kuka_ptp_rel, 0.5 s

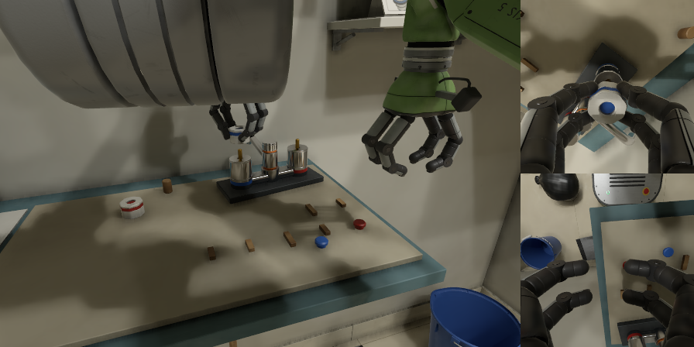R joints -13 -53 83 87 112 157 35, 344 -138 137, 0 0 -100, 0 100 0, 35, tips 19 -26 131, 18 25 131, -18 24 130, -18 -25 131. L joints -13 17 60 28 50 -134 -72, 593 80 149, 0 0 -100, 70 71 0, 20, tips 19 17 145, 18 -18 145, -18 -18 145, -18 18 145. Torso joints 790. Base. Camera -35 187 336, 89 -21 -41, -24 -97 -3

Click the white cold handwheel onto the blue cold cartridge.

R: GRIP(35.3)
L: PTP_REL {A1 -0.13, A2 -0.11, A3 -0.57, A4 0.28, A5 -0.50, A6 0.72, A7 -0.36}
L: GRIP(4.5)
L: SET_index({index_x 1.0, index_y -0.1, index_z 0.0})
L: SET_middle({middle_x 1.0, middle_y 0.0, middle_z -0.9})
L: SET_ring({ring_x 1.0, ring_y 0.1, ring_z 0.1})
